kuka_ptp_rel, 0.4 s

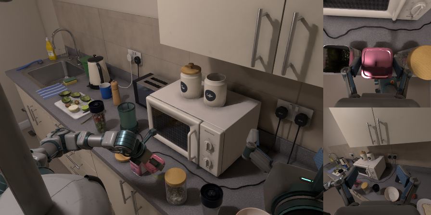R joints 40 71 50 135 -79 90 42, 264 -358 1501, 93 37 -7, 35 -92 -20, 96. L joints 57 43 -65 128 -138 91 64, 464 128 1031, 52 -9 -85, -16 -99 0, 81. Torso joints 457. Base. Camera -102 -400 1786, 66 54 -53, 60 -80 -6

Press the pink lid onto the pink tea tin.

R: PTP_REL {A1 0.05, A2 0.28, A3 -0.16, A4 -0.19, A5 0.04, A6 -0.21, A7 0.00}
L: PTP_REL {A1 2.14, A2 0.10, A3 1.36, A4 1.86, A5 2.96, A6 2.63, A7 0.81}
L: GRIP(55.1)
SET_torso({t1 -1.2})
